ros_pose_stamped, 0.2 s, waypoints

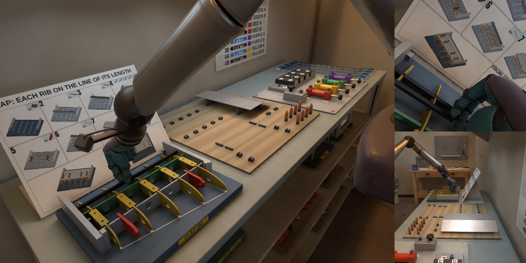R 581 356 64, -4 -5 -100, 100 -2 -4, 1, tips 14 39 124, 23 55 125, 6 56 125, -10 42 56, -22 41 51. Base. Camera 76 590 444, 63 -62 -46, -72 -69 -7
pose: {position: {x: 0.5806, y: 0.3558, z: 0.0636}, orientation: {x: 0.712, y: 0.702, z: -0.032, w: 0.001}}
gripper: {position: 0.0013}
thumb: {thumb_x: 0.0143, thumb_y: 0.0390, thumb_z: 0.1244}
index: {index_x: 0.0232, index_y: 0.0551, index_z: 0.1254}
middle: {middle_x: 0.0060, middle_y: 0.0556, middle_z: 0.1253}
ring: {ring_x: -0.0098, ring_y: 0.0424, ring_z: 0.0560}
little: {little_x: -0.0216, little_y: 0.0413, little_z: 0.0510}
base: {forward: 0.0000, left: 0.0000, turn_left: 0.000}

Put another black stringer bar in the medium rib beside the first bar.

pose: {position: {x: 0.5790, y: 0.3559, z: 0.0616}, orientation: {x: 0.712, y: 0.702, z: -0.033, w: 0.001}}
gripper: {position: 0.0000}
thumb: {thumb_x: 0.0159, thumb_y: 0.0505, thumb_z: 0.1205}
index: {index_x: 0.0221, index_y: 0.0494, index_z: 0.1234}
middle: {middle_x: 0.0056, middle_y: 0.0497, middle_z: 0.1225}
ring: {ring_x: -0.0100, ring_y: 0.0419, ring_z: 0.0562}
little: {little_x: -0.0212, little_y: 0.0413, little_z: 0.0510}
base: {forward: 0.0000, left: 0.0001, turn_left: 0.000}
